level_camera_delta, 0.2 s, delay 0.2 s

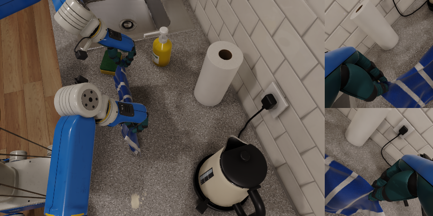R -36 654 290, 1 100 0, 98 -1 20, 0, tips 16 41 126, 23 52 126, 3 48 126. L -80 659 508, 1 100 0, -97 1 -23, 0, tips 15 -41 123, 20 -55 126, 4 -52 123. Base. Camera 829, 6 88 47, 100 -7 0

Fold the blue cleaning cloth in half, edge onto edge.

R559500512500500500500t503530488i496480491m502491496 L558503512500500500500t502482492i499516493m501503498 B500500500
